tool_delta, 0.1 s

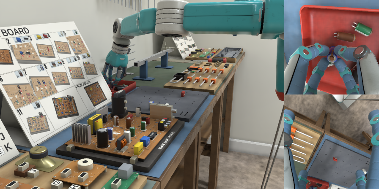R 347 86 1098, 0 100 0, -64 0 -77, 126, tips 0 -73 123, 72 0 123, 0 72 123, -72 0 123. L -115 281 1184, -25 95 21, 88 14 45, 16, tips 0 15 123, 14 0 123, 0 -15 123, -15 0 123. Base. Camera 296, 0 27 96, 100 0 0

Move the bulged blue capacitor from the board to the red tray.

R500500500500500500500 L504499487500500500511t500505500i507500500m500494500r496500500 B500500500
